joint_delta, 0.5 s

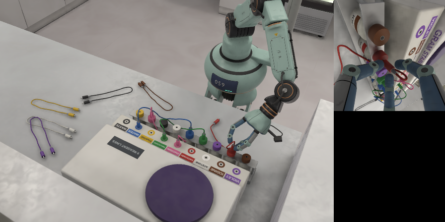R joints -36 37 86 -60 53 108, 593 240 135, 57 -38 -73, 60 -41 69, 24, tips 0 -20 147, 17 10 147, -17 10 147. Torso joints 298. Base. Camera 1360 392 1027, -62 -35 -70, -50 86 1

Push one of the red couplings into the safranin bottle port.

R511495482551496446495t500500500i494497501m506497501 B500500500
